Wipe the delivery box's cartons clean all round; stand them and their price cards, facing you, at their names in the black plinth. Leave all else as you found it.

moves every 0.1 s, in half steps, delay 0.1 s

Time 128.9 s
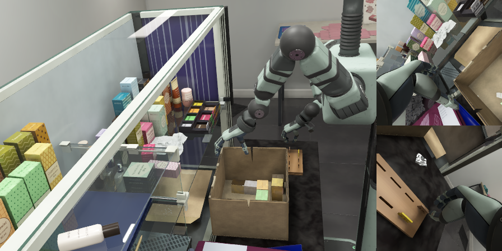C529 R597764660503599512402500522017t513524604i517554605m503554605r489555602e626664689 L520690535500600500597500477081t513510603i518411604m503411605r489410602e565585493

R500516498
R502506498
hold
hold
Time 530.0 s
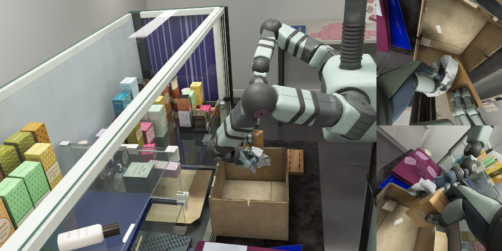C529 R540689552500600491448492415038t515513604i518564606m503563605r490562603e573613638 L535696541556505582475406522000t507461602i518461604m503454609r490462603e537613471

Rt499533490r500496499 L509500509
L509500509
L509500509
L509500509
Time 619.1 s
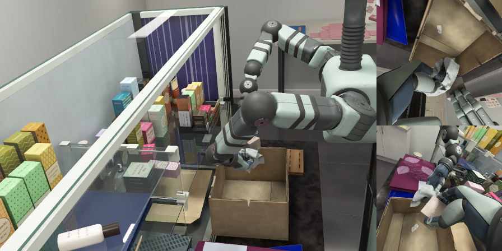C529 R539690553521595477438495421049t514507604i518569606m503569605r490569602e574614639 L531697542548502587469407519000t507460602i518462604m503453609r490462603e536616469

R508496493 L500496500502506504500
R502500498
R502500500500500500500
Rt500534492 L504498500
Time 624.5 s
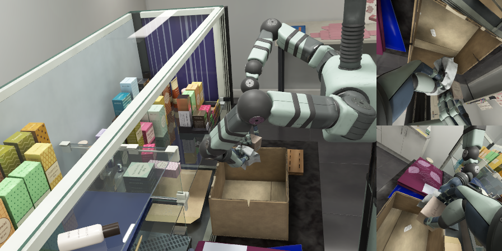C529 R540690552516597482451492413049t514506604i517568605m503568605r489567602e573612638 L527696544556500583476404517000t507460602i518462604m502453609r490462603e534620473

R518504501514452521500 L498498506543550537500
R518506501514450523500 L501492508541552543500
R520504501516452523500 L515480519534554548500
R522504500516452523500 L530468532526554554500
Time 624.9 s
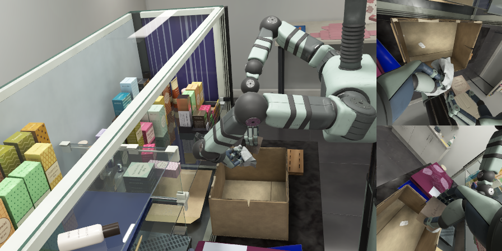C529 R543691552503600496486496401049t514506604i517568605m503568605r489567602e571607632 L527695545584499555506401489000t507460602i518462604m503453609r490462603e533619482

R524504500514452523500 L535460538518552557500
R522502502512456521500 L529462536512548553500
R514500503507472514500e497492486 L516478523504530534500
Re496504496 L507494508501510512500
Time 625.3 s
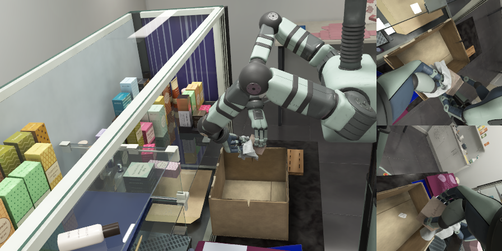C529 R547692553487599504520507402049t514506604i517568605m503568605r489567602e571603628 L534689552593530522536412468000t507460602i518462604m503453609r490462603e540603497

R498500496502500500500 L500500498
R498500496
hold
hold
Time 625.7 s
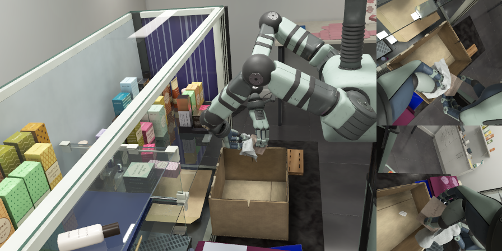C529 R547693553486599505521508403049t514506604i517568605m503568605r489567602e570603627 L534689552593531521537413468000t507460602i518462604m503453609r490462603e541603498

L506496502
R506496500 L506496502
R504498500
hold
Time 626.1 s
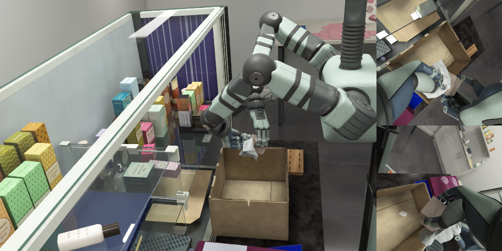C529 R547692553486599505521508403049t514506604i517568605m503568605r489567602e571603627 L535688552593531521537413468000t507460602i518462604m503453609r490462603e541603498

hold
hold
hold
hold
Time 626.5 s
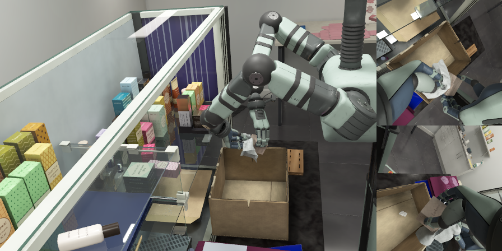C529 R547692553486599505521508403049t514506604i517568605m503568605r489567602e571603628 L534688552593531521537413468000t507460602i518462604m503453609r490462603e541603498

hold
hold
L504500498
L506500500
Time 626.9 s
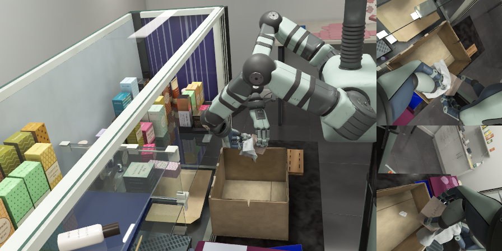C529 R547692553486599505521508403049t514506604i517568605m503568605r489567602e571603628 L535688552593531521537413468000t507460602i518462604m503453609r490462603e541603498

L508500499
L510502501
L512504501
L512504501
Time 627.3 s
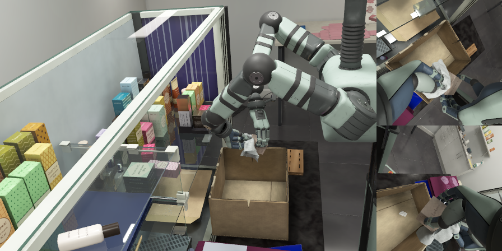C529 R547692553486599505521508403049t514506604i517568605m503568605r489567602e571603628 L536689552593531521537413468000t507460602i518462604m503453609r490462603e541602498

L512502501
L512502501
R502498500 L502498498
hold
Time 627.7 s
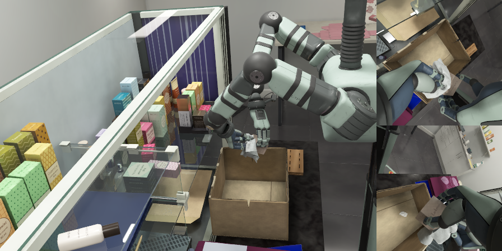C529 R548693553486599505521508403049t515506604i517568605m504568605r490567602e571603628 L537690552593532521537413468000t507460602i518462604m503453609r490462603e541602499

hold
hold
hold
hold
